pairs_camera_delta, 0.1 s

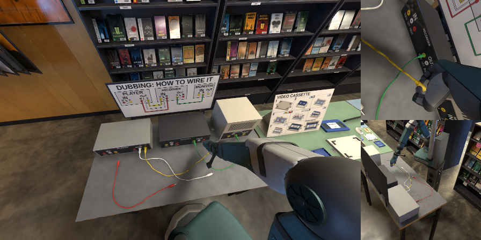R 182 192 721, 33 60 73, -47 -56 68, 1, tips 18 34 106, 19 56 108, 7 44 63. Base. Head 57 51. Camera 750, 0 -62 -78

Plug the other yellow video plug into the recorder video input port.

position x=-15 y=-11 z=-6 rotation rx=-2.5 ry=-2.2 rz=-5.9 grip=-1 thumb thumb_x=+0 thumb_y=+5 thumb_z=-2 index index_x=+1 index_y=-6 index_z=-3 middle middle_x=+0 middle_y=+0 middle_z=+0
